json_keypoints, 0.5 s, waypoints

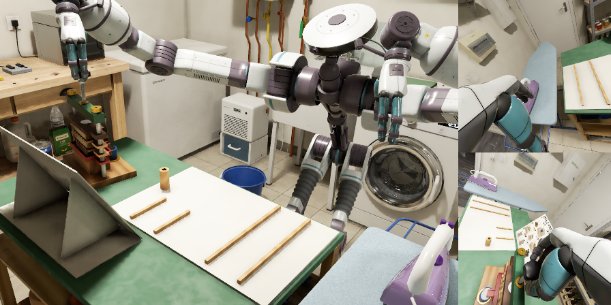R 742 -607 347, 0 0 -100, 71 70 0, 45, tips 21 26 153, 34 91 155, 9 91 154. L 514 251 286, 0 0 -100, -94 -34 0, 119, tips 21 14 152, 30 -130 154, 6 -130 154. Camera 1583 394 684, -78 -44 -44, -50 87 3
{"right": {"points": [741.9, -606.9, 467.4, 718.9, -629.9, 347.4, 764.9, -584.1, 347.4], "thumb": [21.1, 25.6, 153.0], "index": [34.2, 91.1, 154.6], "middle": [9.0, 90.6, 153.8]}, "left": {"points": [514.7, 251.6, 405.7, 449.0, 227.7, 285.9, 579.7, 275.1, 285.5], "thumb": [21.4, 13.6, 151.9], "index": [29.9, -129.6, 153.6], "middle": [5.8, -130.1, 154.5]}}

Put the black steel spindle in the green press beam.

{"right": {"points": [741.2, -608.0, 456.1, 723.6, -625.5, 336.0, 759.1, -590.3, 336.1], "thumb": [22.4, 42.5, 149.9], "index": [32.9, 81.8, 153.1], "middle": [9.0, 83.2, 151.9]}, "left": {"points": [514.6, 251.6, 405.8, 449.0, 227.7, 286.0, 579.7, 275.0, 285.6]}}
